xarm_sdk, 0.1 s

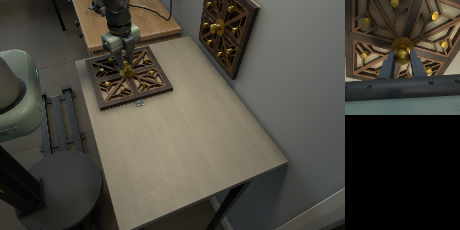R 425 19 882, 0 -1 -100, 93 36 0, 27. Camera 309 -608 1403, 27 56 -79, 92 -39 4
arm.set_servo_cartesian([424.8, 19.4, 882.0, -179.8, 0.3, 111.1])
arm.set_gripper_position(208)

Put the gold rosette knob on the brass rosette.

arm.set_servo_cartesian([424.8, 19.4, 876.0, -179.9, 0.3, 111.1])
arm.set_gripper_position(3)
